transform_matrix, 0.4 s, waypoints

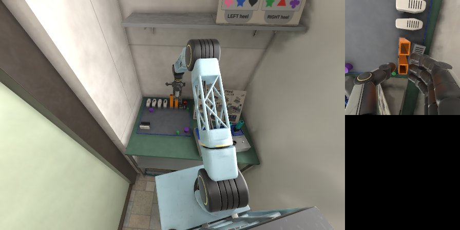R 862 -51 171, 5 -1 -100, 96 -27 5, 34, tips 0 -30 175, 30 28 178, 0 27 178, -30 28 178. Base. Camera 15 186 952, 62 -14 -77, -22 -98 0
matrix: 0.270 0.962 0.045 0.862 0.963 -0.270 -0.011 -0.051 0.002 0.047 -0.999 0.171; gripper: 0.034; thumb: 0.000 -0.030 0.175; index: 0.030 0.028 0.178; middle: 0.000 0.027 0.178; ring: -0.030 0.028 0.178
base: 0.000 0.000 0.000

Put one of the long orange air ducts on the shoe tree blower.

matrix: 0.279 0.959 0.044 0.863 0.960 -0.278 -0.012 -0.051 0.001 0.045 -0.999 0.098; gripper: 0.035; middle: 0.000 0.028 0.178; ring: -0.030 0.027 0.178
